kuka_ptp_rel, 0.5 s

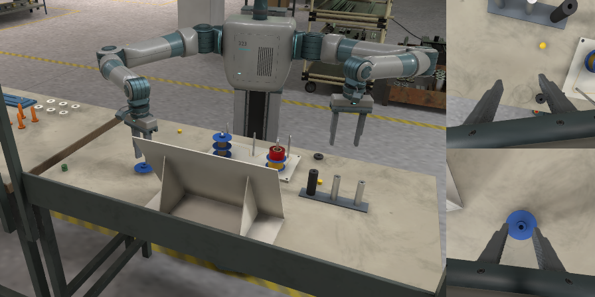R joints 84 48 -85 92 -94 90 -104, 649 -320 54, 0 0 -100, -52 -85 0, 48. L joints 98 64 -91 115 -84 94 -120, 528 367 141, 0 0 -100, 15 -99 0, 72. Torso joints 680. Base. Camera 1822 189 787, -86 -16 -48, -20 98 2

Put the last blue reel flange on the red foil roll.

R: PTP_REL {A1 -0.64, A2 -0.23, A3 -2.41, A4 -0.55, A5 -0.47, A6 -2.71, A7 0.63}
R: GRIP(16.2)
L: PTP_REL {A1 0.09, A2 0.00, A3 0.04, A4 0.00, A5 0.08, A6 0.09, A7 0.00}
SET_torso({t1 -0.9})
